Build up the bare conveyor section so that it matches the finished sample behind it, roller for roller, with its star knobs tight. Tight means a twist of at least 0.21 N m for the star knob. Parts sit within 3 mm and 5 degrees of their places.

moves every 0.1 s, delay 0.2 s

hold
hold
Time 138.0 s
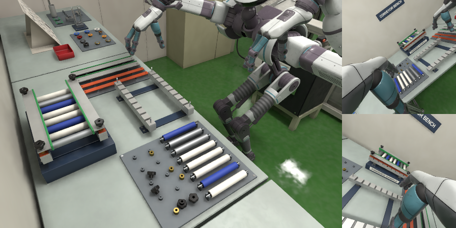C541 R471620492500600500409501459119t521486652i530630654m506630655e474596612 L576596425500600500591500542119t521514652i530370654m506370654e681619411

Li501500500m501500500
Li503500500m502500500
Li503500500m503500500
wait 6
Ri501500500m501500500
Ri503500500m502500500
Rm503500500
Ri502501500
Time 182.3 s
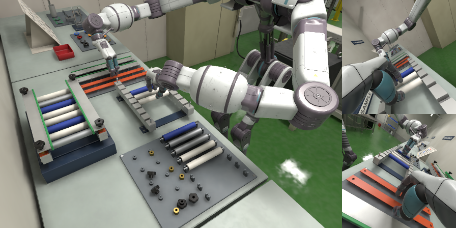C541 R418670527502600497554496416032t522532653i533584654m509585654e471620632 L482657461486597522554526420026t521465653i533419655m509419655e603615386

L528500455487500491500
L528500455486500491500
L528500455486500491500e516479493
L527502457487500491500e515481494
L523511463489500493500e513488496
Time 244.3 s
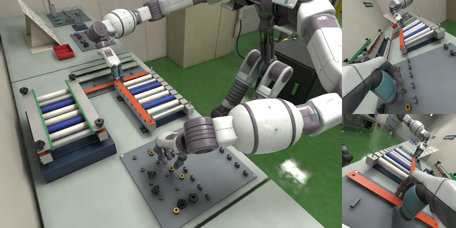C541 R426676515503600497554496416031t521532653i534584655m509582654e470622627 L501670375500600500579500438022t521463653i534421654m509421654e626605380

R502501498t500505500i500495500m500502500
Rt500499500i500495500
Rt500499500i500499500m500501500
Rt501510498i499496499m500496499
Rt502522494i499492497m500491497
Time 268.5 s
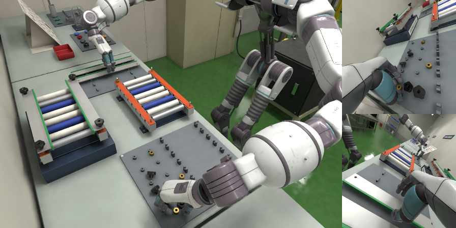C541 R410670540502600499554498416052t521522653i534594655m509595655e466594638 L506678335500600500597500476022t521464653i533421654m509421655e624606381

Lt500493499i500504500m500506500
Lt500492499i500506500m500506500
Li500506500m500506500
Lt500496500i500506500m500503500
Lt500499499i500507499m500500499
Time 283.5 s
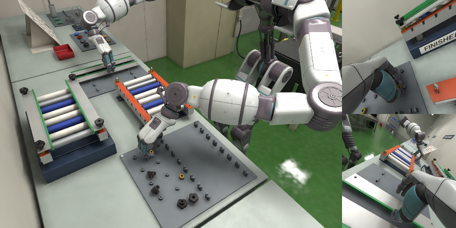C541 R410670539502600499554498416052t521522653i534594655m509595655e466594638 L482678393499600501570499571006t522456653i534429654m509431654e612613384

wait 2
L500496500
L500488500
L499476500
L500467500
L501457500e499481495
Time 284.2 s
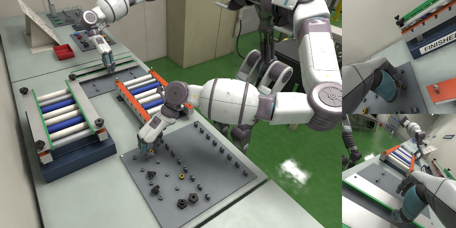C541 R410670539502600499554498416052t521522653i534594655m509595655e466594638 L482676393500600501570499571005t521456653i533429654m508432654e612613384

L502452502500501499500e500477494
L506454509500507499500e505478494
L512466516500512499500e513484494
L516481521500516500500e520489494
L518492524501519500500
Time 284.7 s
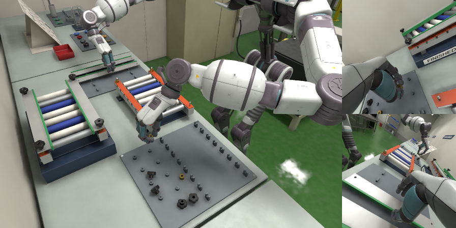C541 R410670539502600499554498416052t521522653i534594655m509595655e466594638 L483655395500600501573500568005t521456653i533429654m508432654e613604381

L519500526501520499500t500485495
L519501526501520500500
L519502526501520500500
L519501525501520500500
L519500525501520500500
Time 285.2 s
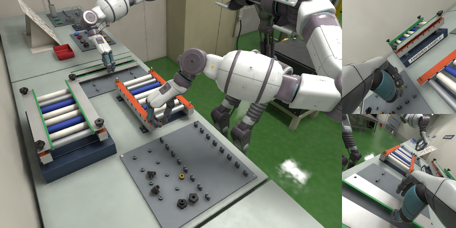C541 R410670539502600499554498416052t521522653i534594655m509595655e466594638 L491650407500600501591500542005t521456653i533429654m508432654e623600379

L519501525501520500500
L519502526501520499500e514494499
L518502526501519499500e512493499
L518500526501520500500
L519501525501520500500
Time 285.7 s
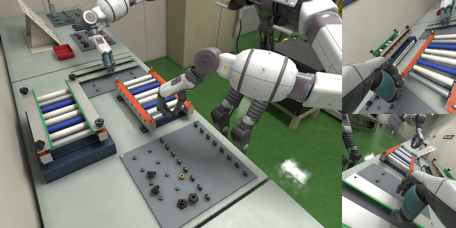C541 R410670539502600499554498416052t521522653i534594655m509595655e466594638 L501650421500600501600500508005t521456653i533429654m508432654e632598379

L519501525501520500500
L519501526501520499500
L519501526500520499500
L518501525500519500500
L516501523501518500500
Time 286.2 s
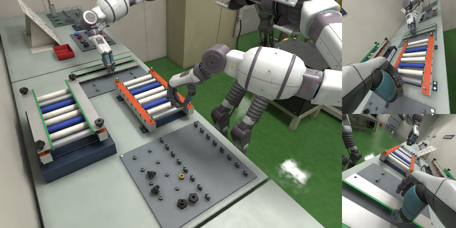C541 R410670539502600499554498416052t521522653i534594655m509595655e466594638 L510650434500600500596500473005t521456653i533429654m508432654e637596379

L515501521501516499500
L513502517501513499500
L510504514501510499500
L506507508501506499500e499500499
L503509504500503499500e499500499
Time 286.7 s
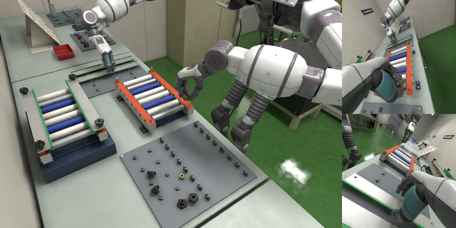C541 R410670539502600499554498416052t521522653i534594655m509595655e466594638 L518650446500600500584500446005t521456653i533429654m508432654e639597379

L501507501500501500500t499485495m500507497
hold
hold
hold
hold
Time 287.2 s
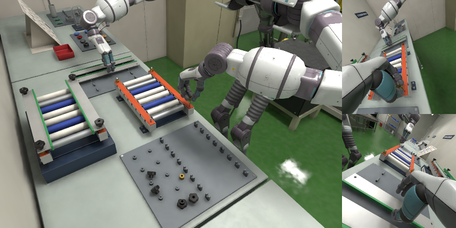C541 R410670539502600499554498416052t521522653i534594655m509595655e466594638 L519653448500600500581500441005t520456653i533430654m509431654e638597379

L499502500
L499504500501500501500
L500505500
L500505500
L500505500
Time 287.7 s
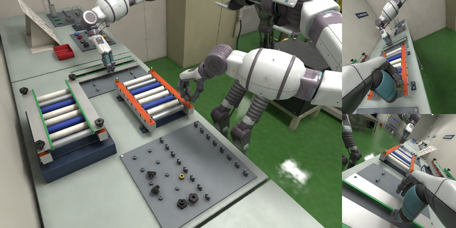C541 R410670539502600499554498416052t521522653i534594655m509595655e466594638 L519654448500600501581501441005t520456653i533430654m509431654e638597379

L500507500
L500509500
L500512500
L500512500
L500510500
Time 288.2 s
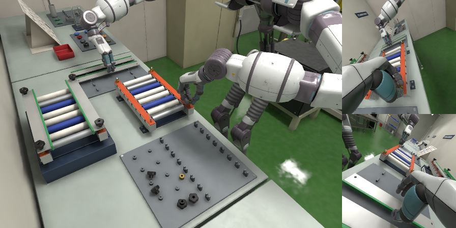C541 R410670539502600499554498416052t521522653i534594655m509595655e466594638 L519658448500600501581501441005t520456653i533430654m509431654e639599379

L500505500
hold
L500500500
hold
Lt500489497i499507498m500506497
Lt500496499i500502499m500502499
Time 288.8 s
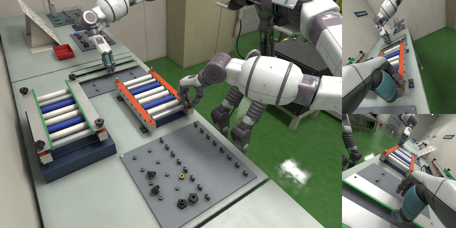C541 R410670539502600499554498416052t521522653i534594655m509595655e466594638 L519661448499600501581501441005t520456653i533430654m509431654e639600380

Lt500501500i500499500m500499500
hold
Li500499500m500499500
Lt500500499i500499500m500499500
Lt500502500i500497500m500497500
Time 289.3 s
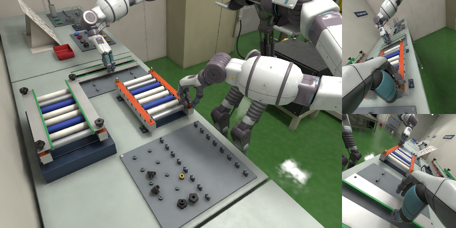C541 R410670539502600499554498416052t521522653i534594655m509595655e466594638 L519661448499600501581501441009t520458653i534428654m509430654e639600380

Lt500506500i499493500m500492500
Lt501506500i500493500m500491499
Lt501503500i500496500m500495500
Lt501500500
hold
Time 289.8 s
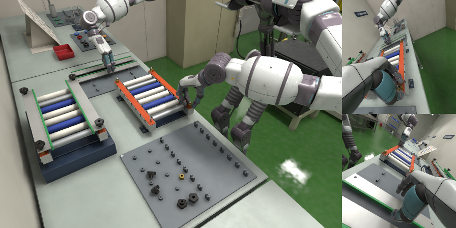C541 R410670539502600499554498416052t521522653i534594655m509595655e466594638 L519661448499600501581501441021t520463653i533422654m509422654e639600380

hold
L500484500
L499470496
L497470480499501500500
L496483462500502500500e511485498
L493493449500502500500
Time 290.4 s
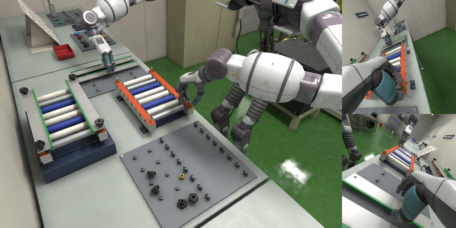C541 R410670539502600499554498416052t521522653i534594655m509595655e466594638 L519655447499600501581501441022t521463653i534421654m509421654e639598379

L492498444500502499500
L492501444500502499500
L492500445500502500500
L492500445500502500500
L493500445499502499500
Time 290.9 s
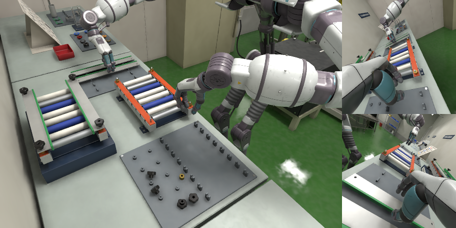C541 R410670539502600499554498416052t521522653i534594655m509595655e466594638 L517651423500600501579501438022t521463653i534421654m509421654e644594379

L493501445499502499500e493498499
L492501444499502500500e490498499
L492500444e488500499
L492501445499502500500e485502499
L493506447
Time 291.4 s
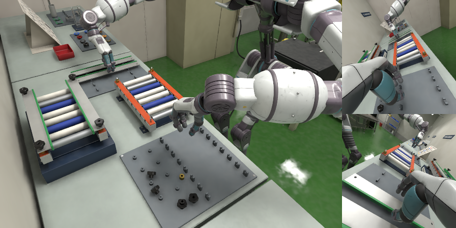C541 R410670539502600499554498416052t521522653i534594655m509595655e466594638 L513651394500600501576501435022t521463653i534421654m509421654e641594379

L493512451499502499500
L495525465
L496535481
L499537493
L500530498e498507502
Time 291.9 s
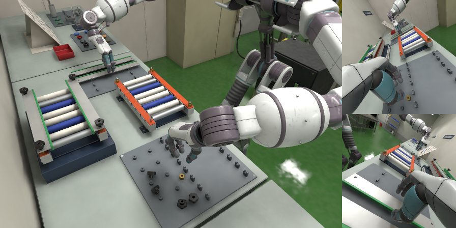C541 R410670539502600499554498416052t521522653i534594655m509595655e466594638 L511656368500600501574501433022t521463653i534421654m509421654e633597379

L500521500
L500514501
hold
L500503501
hold
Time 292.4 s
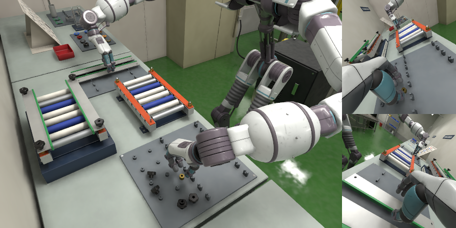C541 R410670539502600499554498416052t521522653i534594655m509595655e466594638 L511670366500600500574500433022t521463653i534421654m509421654e631601380

hold
hold
L500505500
L500510500
L500512500
L500510500
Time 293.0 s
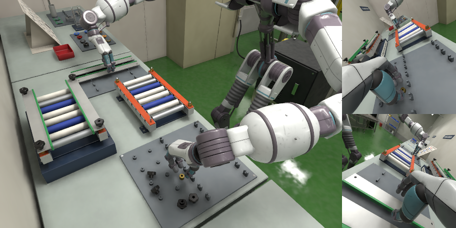C541 R410670539502600499554498416052t521522653i534594655m509595655e466594638 L511671367500600500574500433022t521463653i534421654m509421654e631602380

L500510500
L500509500
L500508500
L500507499
hold
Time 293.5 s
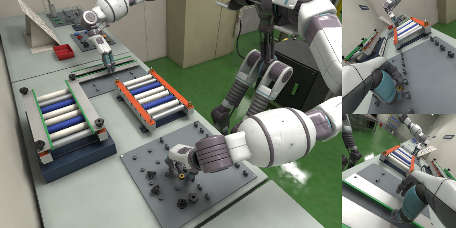C541 R410670539502600499554498416052t521522653i534594655m509595655e466594638 L511676367500600500574500433022t521463653i534421654m509421654e630604380

hold
Lt500498500m500501500
Lt501492498i500503499m500504498
Lt501486496i499506498m500507497
Lt501485495i499507498m500507497
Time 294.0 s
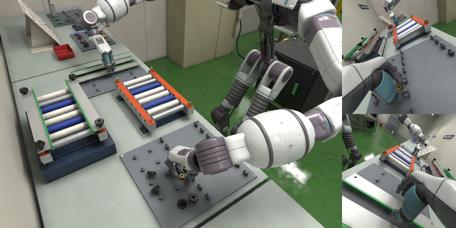C541 R410670540502600499554498416052t521522653i534594655m509595655e466594638 L511678366500600500574500433021t522462653i534421654m509421654e630605380

Lt501490497
hold
hold
Li499505499m500505499
hold
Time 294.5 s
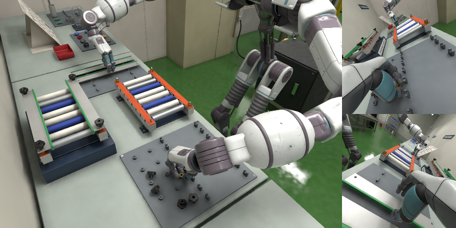C541 R410670539502600499554498416052t521522653i534594655m509595655e466594638 L511678366500600500574500433007t522453650i533425653m509426652e630605380

L500500500
L500495500t500492498i499505499
L500487500
L500478500t500491498i500506499
L501470500t500490497m499506498e504486497
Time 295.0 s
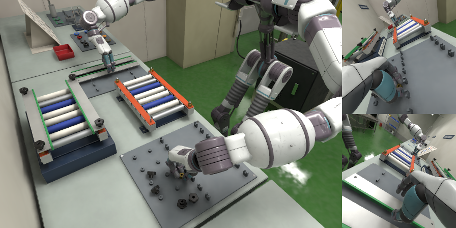C541 R410670539502600499554498416052t521522653i534594655m509595655e466594638 L511677366500600500574500433007t523453651i533425653m509427653e630605380

L500461500e504483496
L499454502e503482496
L494456512t501489497i499506498m500506498
L487462523500499500500
L481478535500498500500
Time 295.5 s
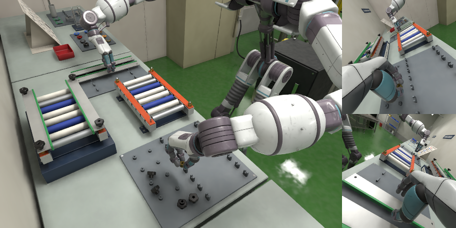C541 R410670539502600499554498416052t521522653i534594655m509595655e466594638 L510658367500600500574500433006t522453651i534426654m508427653e632598379

L477491542500497500500i498507498m500507497
L475498545e484500500
L474499546500498500500e482500501
L475499546501497500500e480502502
L475500546e479503502
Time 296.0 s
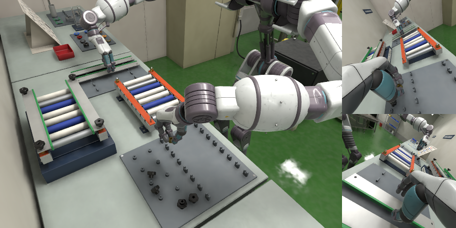C541 R410670539502600499554498416052t521522653i534594655m509595655e466594638 L499650386500600499576500436006t523453652i533426654m509428653e627596378

L476501545500498501500
L476500545500498501500
L478498540500498501500
L480500536501498500500
L484502529e482502504
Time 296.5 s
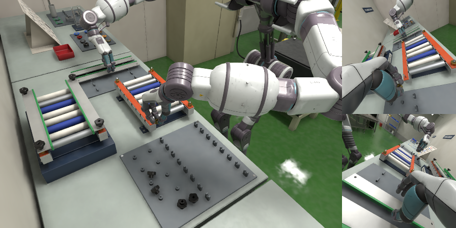C541 R410670539502600499554498416052t521522653i534594655m509595655e466594638 L486650410500600500579500439006t523453652i533426654m509428653e616597379

L488504522500499501500e487500503
L494507513500499501500
L498508505
L500506501
hold
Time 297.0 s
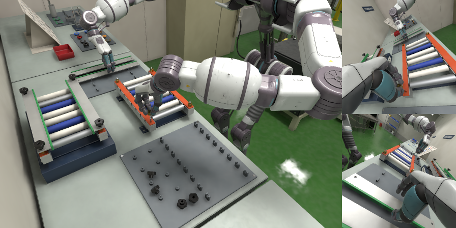C541 R410670539502600499554498416052t521522653i534594655m509595655e466594638 L479652421500600500581500441006t523453652i533426654m509428653e607599381

hold
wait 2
L501502499500500501500
L501504498
L501505498
L501504498
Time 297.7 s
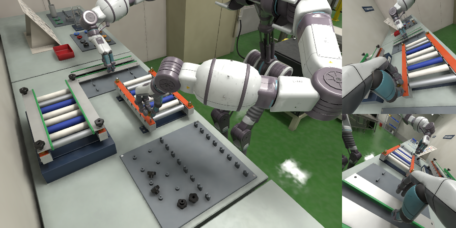C541 R410670539502600499554498416052t521522653i534594655m509595655e466594638 L479653421500600501581501441006t523453652i533426654m509428653e607600381

L500505499
L500506500
L500509500
L500512500
L500513500
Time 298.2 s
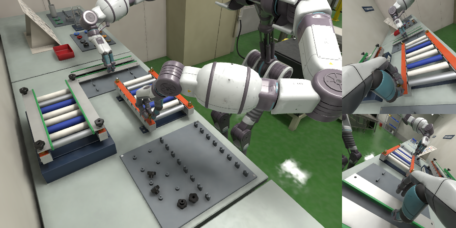C541 R410670539502600499554498416052t521522653i534594655m509595655e466594638 L479656421499600501581501441006t523453652i533426654m509428653e608601381

L500511500
L500506500
hold
hold
Lt500494498i500504499m500503499
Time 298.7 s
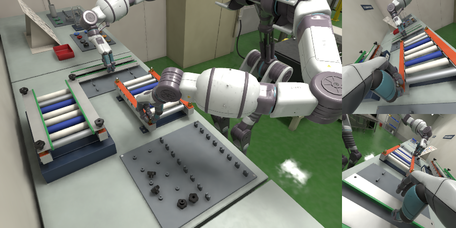C541 R410670539502600499554498416052t521522653i534594655m509595655e466594638 L479661420499600501581501441006t523453652i533427654m509428653e608603382

Lt500501500i500501500m500501500
Li500499500m500499500
hold
Lt500500499i500498500m500499500
Lt500501500m500499500
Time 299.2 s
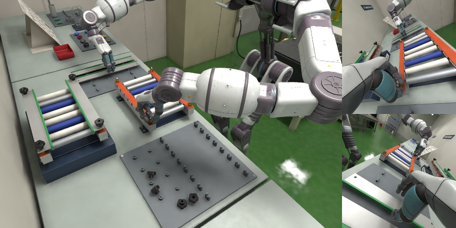C541 R410670539502600499554498416052t521522653i534594655m509595655e466594638 L479661421499600501581501441008t523455652i534426654m509427654e608603382

Lt500502500i499497500m500497500
Lt500502500
Li500499500
Lt500503501m500498500
Lt499504501i501500500
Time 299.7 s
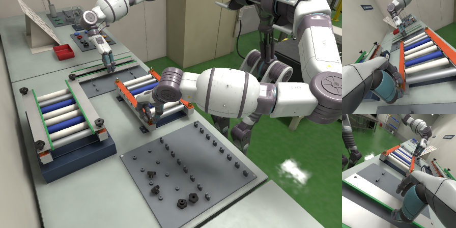C541 R410670539502600499554498416052t521522653i534594655m509595655e466594638 L479661421499600501581501441014t522457652i533422654m509424654e608603382

Lt499504501
Lm500499501
hold
Li500499500
R500503500 Lt500501500
R500509501
R499514501500501500500
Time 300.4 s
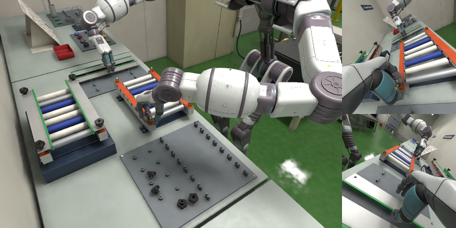C541 R410670539502600499554498416052t521522653i534594655m509595655e466594638 L479661421499600501581501441020t521462653i534422654m509421655e608603382

R499514501
R500511500
R501508500
R500505500
R500502500
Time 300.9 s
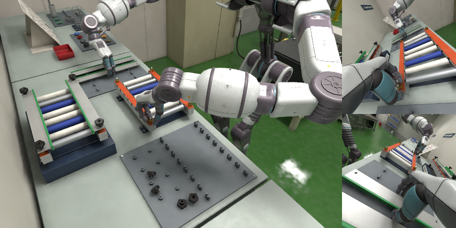C541 R410676540502600499554498416052t521522653i534594655m509595655e466596637 L479661421499600501581501441021t521463653i534421654m509421655e608603382

hold
Rt500503500i500497500m500498500
Rt500506500i500494500m500495500
Ri500494500m500495500
Rt500505500i500493500m500495500
Rt500499500i500498500m500495500
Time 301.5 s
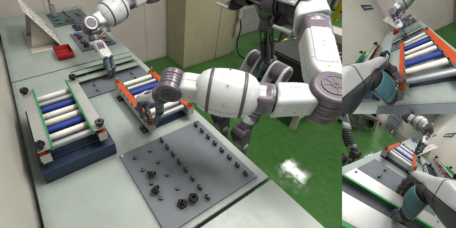C541 R410677540502600499554498416047t521524653i534591655m509593655e466597637 L479661421499600501581501441021t521463653i534421654m509421655e608603382

Rt500501499i499497499m500499499
Rt501512497i499493498m500496498
Rt502524495i499489497m499492497
Rt503530492i498485496m499488496
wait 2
R500493500 L500486500t500504500i500496500m500496500
R500484500t502528493 L502473498t500508500i500493500m500492500e502487496
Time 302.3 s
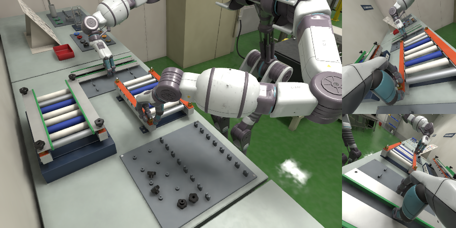C541 R410677540502600499554498416040t521527653i533587655m509588654e466597637 L479661421499600501581501441021t521463653i534421654m509421655e608603382

R500473500 L508470485500501500500m500493500e509484495
R501466501 L516480470500503500500i500496500e517489495
R501455499 L521489459500504500500e522493495
R504450496501502500500 L523498454500504499500e522497496
R512457486500508500500 L523501453500504499500e521498497
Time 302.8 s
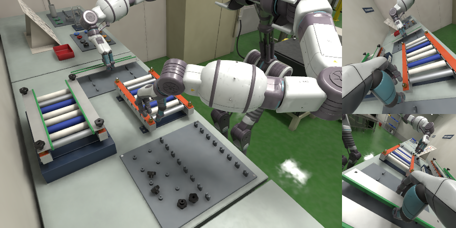C541 R410668540502600499554498416040t521527653i533587655m509588654e466594639 L482651415499600500580501439036t521470653i534414654m509414655e612598380

R519470478500514500500 L523500453500504500500e520497497
R525485473500518499500 L523500454500504499500e518497498
R527494470499519499500 L523500453500504499500e514496498
R526498469499519500500 L523499453500504499500
R526500468499519500500 L523501453499504499500
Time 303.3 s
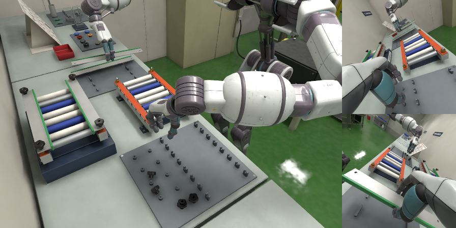C541 R417650532502600500538499408040t521527653i533587655m509588654e468587644 L495651391499600500575501434036t521470653i534414654m509414655e623597379

R525499467499520500500e501495502 L523500453499504499500
R525500467499520500500e499494499 L523501453499504499500
R524500466499520501500e496495494 L523500453500503499500
R524500465499519501500e494498490 L523502455500504499500
R522499465499519500500e492499486 L522507456499504499500
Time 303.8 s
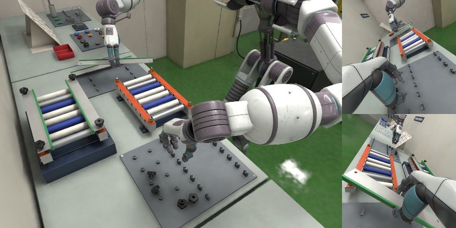C541 R430650516502600499504499400040t521527653i533587655m509588654e469585646 L508650367499600500570501429036t521470653i534414654m509414655e628595378

R521499465499520500500e490501482 L519514460499503499500
R520501464499520500500e488503477 L513526473499502499500
R519500463499519501500 L506532486
R518499462499519501500 L502532495
R518500463500519501500 L501527499
